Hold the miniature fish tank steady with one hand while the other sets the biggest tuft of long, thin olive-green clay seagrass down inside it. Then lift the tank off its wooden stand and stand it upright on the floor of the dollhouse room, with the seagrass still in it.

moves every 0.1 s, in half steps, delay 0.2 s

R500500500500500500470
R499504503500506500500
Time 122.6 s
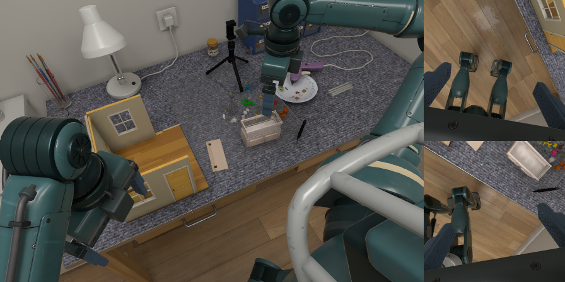C555 R525623362500600500536500593110e599581354 L454611282500600499537501593110e451590216

R500512507500518500500
R502526515500536500500
R501542522500556500500
R500552528500570500500
R500558532500580500500
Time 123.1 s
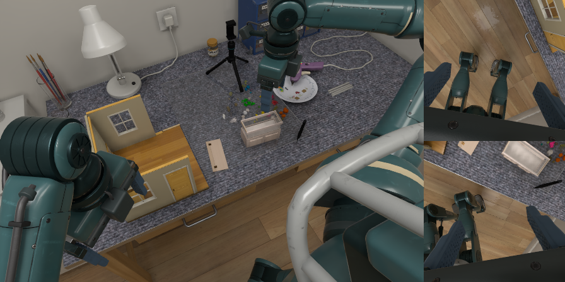C555 R525628365500600500558500582080e600580353 L454611282500600499537501593110e451590216

R501560534500582500500
R501560534500584500500e488478491
R501560534500582500500e482476492
R499560535501584502500
R499560535501584502500
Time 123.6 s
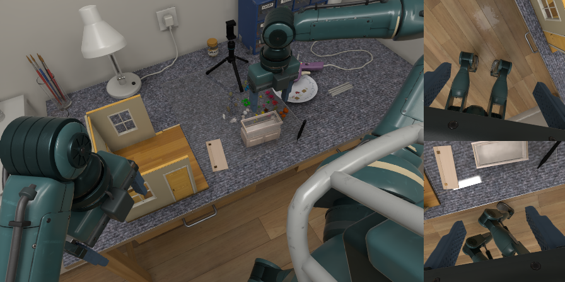C555 R526644373501600499597499522080e597576351 L454611282500600499537501593110e451590216

R501558534500582500500
R501560534500584500500
R499560535500584500500
R501560534500582500500e460492514
R501558534500582500500e458494515
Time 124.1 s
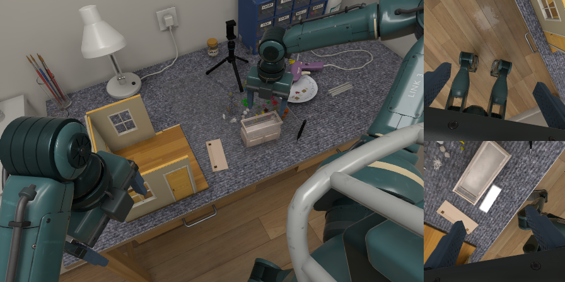C555 R526660383500600500586499449080e588573354 L454611282500600499537501593110e451590216

R500556532501580502500e459498517
R500554532501576502500
R502546527500558500500
R499534519500534500500
R500520512500516500500
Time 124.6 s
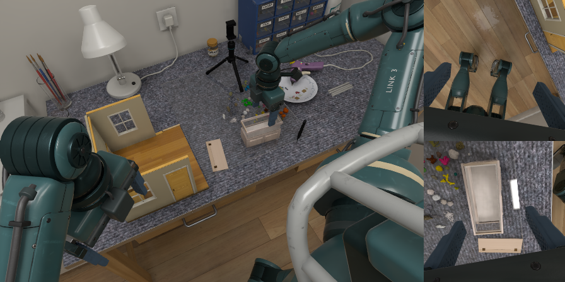C555 R527674391500600500536500407080e578573359 L454611282500600499537501593110e451590216

hold
hold
hold
hold
R499512503
R500528504500498500500
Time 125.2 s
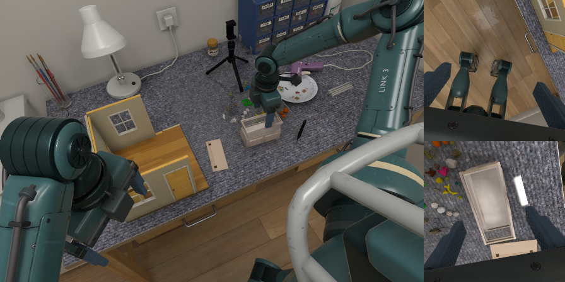C555 R527677392500600500529500404080e577575361 L454611282500600499537501593110e451590216

R500552504
R500568504
R499578503
R500576500
R500560500e478530522
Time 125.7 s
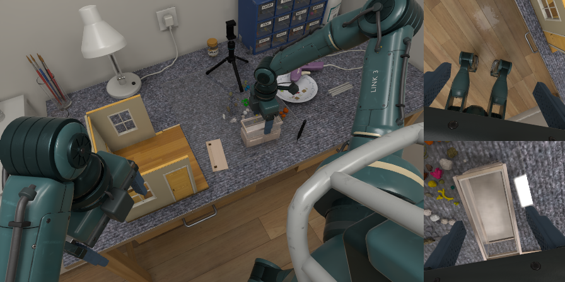C555 R527690393500600499530499405080e573582367 L454611282500600499537501593110e451590216

R500540500e482518513
R498518501e491508505
Re499504503
R500500500
R502500499500500500471
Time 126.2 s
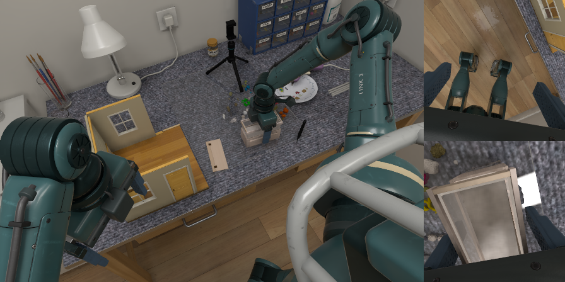C555 R527700393500600499530499405080e570587370 L454611282500600499537501593110e451590216

hold
hold
hold
hold
hold
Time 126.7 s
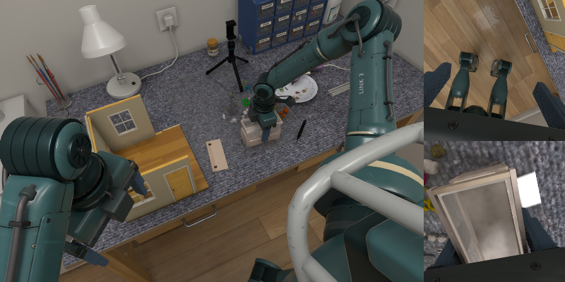C555 R527700393500600499530499405059e570587370 L454611282500600499537501593110e450590216

hold
R500496500
R500492500500500500490
hold
hold
hold
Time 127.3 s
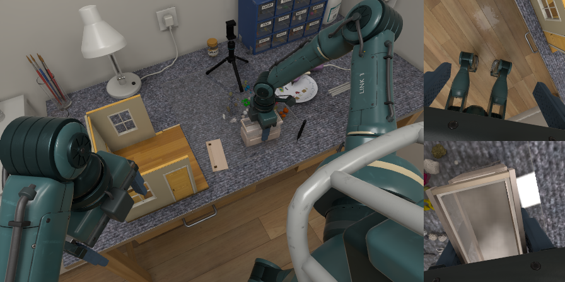C555 R527699393500600499530499405058e571586370 L454611282500600499537501593110e450590216

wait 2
R499498487500498500500
R498496473500494500500
R496496465503476501500
R491496464501456502500
R485496462500444500500
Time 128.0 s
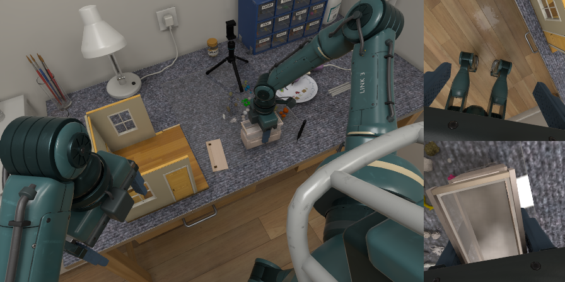C555 R527698389500600500537500407058e570584369 L454611282500600499537501593110e450590216

R480498465500442500500
R475500468500440500500
R468500472500440500500e488512507
R464500477500440500500
R463500480500444500500
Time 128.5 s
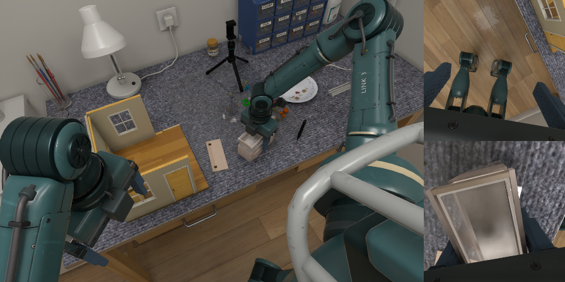C555 R521698380500600500579500438058e569586370 L454611282500600499536501593110e450590216

R465500483500452500500
R469504486500464500500
R479508491500480500500
R490510494
R496506498
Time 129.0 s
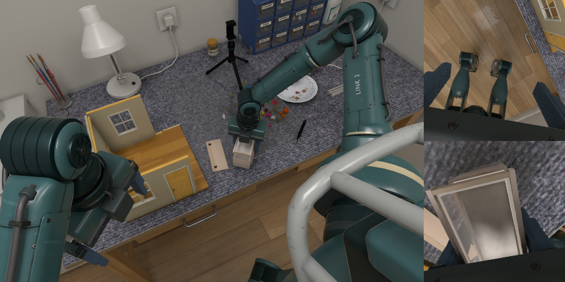C555 R512699376500600500596500472058e566590372 L454611282500600499537501593110e451590216

R499502498500500500522
hold
hold
hold
hold
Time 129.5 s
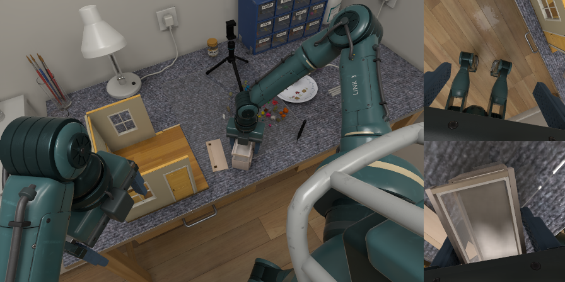C555 R512700376500600500596500472077e565591373 L454611282500600499537501593110e451590216

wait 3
R501492506 L507508508504506502470e501494495
R504480514 L517520518507514505500e503488489
R508462526 L535538533514526508500e502488487
R512448537 L548552546519536510500e497502495
R516438548 L559568558525546511500e490524506
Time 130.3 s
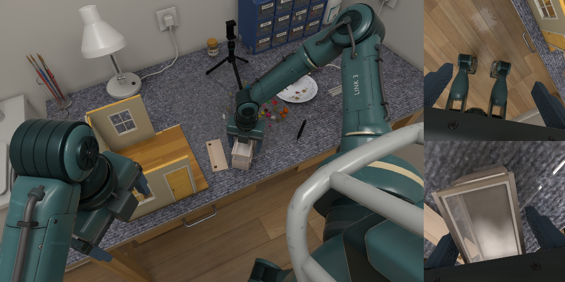C555 R512697378500600500596500472080e568589372 L457614284498600503543498590096e451588214

R521438557 L564574567528550512500
R532448567500498500500 L568578574529552514500e486558531
R542464573500494500460 L566576575529552514500
R550486575499492503460e531506494 L567578579529554514500
R553502576499490503460 L562574580529552514500
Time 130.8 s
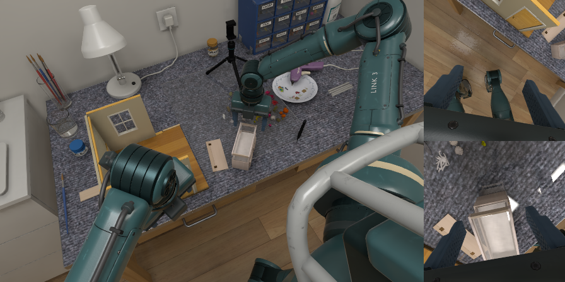C555 R519682392500600500596500473080e578586368 L473633301493596527577487563080e448599220

R557512575500490500467 L561576582530554515500
R556518574500490500500 L558574584530552515500
R558520573501490502500 L556576585530554515500
R557518571501488502500 L553574585529552514500
R551516565500490500500 L550574587529552514500e520562542
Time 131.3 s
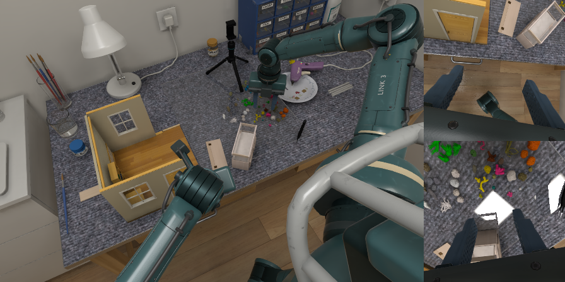C555 R533684411498600499598502482039e585593369 L489652322502585552598488516080e450615231

R545514557500492500500 L547572589529550514500
R534512543502494499500 L539568584522538510500
R523506528503496501500 L533558573513522506500
R510504513 L519544554506508503500
R503502505500500500500 L511530535
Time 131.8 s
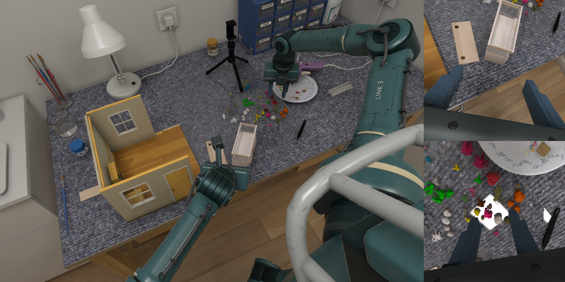C555 R545687425498600499599502489038e586600371 L502670343519573566597498474080e457630243

R500500500 L501514518
hold
hold
hold
hold
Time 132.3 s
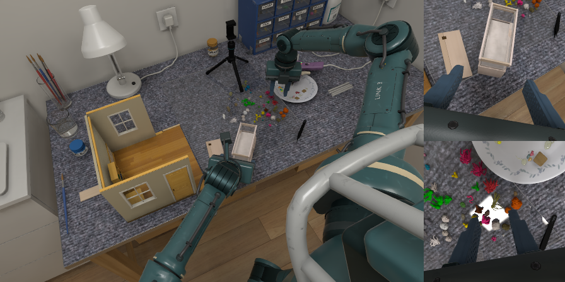C555 R546688426498600499599502490038e586600371 L504676350520572567596500472080e461633246

hold
R500508500500500500489e495498503 L501508506508500498500
R499520498500498500500 L504518514516500495500
R499536498 L509530523527500494500
R501546497 L511534531534500492500
R501552497 L513534539538502490500
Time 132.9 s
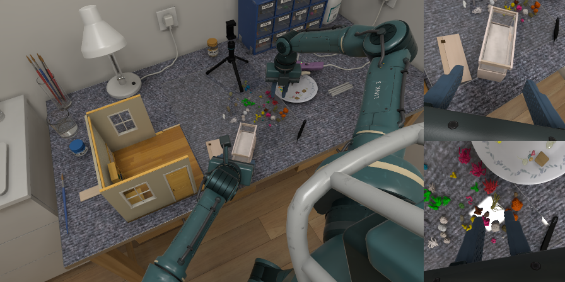C555 R546691426498600499600502491027e586602372 L505679353521564574596500472080e461638245

R499550498 L512528541533502490500
R499542498 L513522539522500494500
R500528500 L511516531508500498500
R500512500 L506508518
L501504506
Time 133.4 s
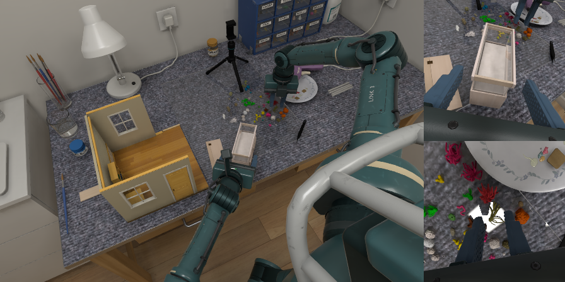C555 R546703426498600499600502491027e585609374 L508686362526544586596500472080e468652246

R500500500 L498502501
L500500500500500500472
hold
hold
hold
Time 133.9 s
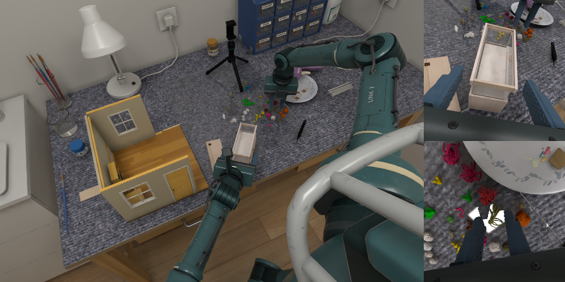C555 R546703426498600499600502490027e585609374 L508686363526544586596500471072e468652247

hold
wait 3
R500502500
R502508499
R501510497
R500510500
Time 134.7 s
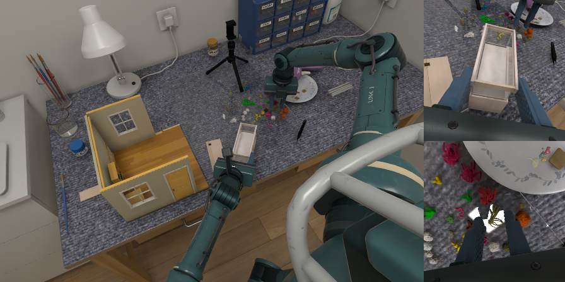C555 R546704426498600499600502490027e585609374 L508686363526544586596500471056e468652247

R500506500
R500506500
R500506500
R500506500
R500506500
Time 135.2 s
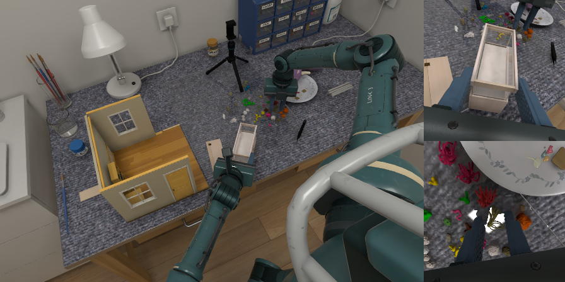C555 R546706425498600499600502491027e585611374 L508686363526544586596500471056e468652247

hold
R500500500
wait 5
R499500498500504500497
R498500497501510502500
R498502497
